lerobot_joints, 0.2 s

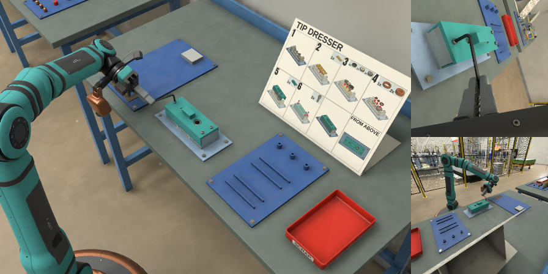R joints -21 2 112 -54 101 -132, 588 10 98, -9 -89 -45, -28 -41 87, 4. Camera -177 -740 1018, 56 40 -72, 52 -85 -7
{"j1.pos": -20.9, "j2.pos": 1.8, "j3.pos": 112.2, "j4.pos": -54.5, "j5.pos": 100.6, "j6.pos": -132.3, "grip.pos": 4}

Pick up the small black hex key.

{"j1.pos": -21.9, "j2.pos": 1.7, "j3.pos": 114.2, "j4.pos": -57.0, "j5.pos": 99.9, "j6.pos": -126.1, "grip.pos": 15}
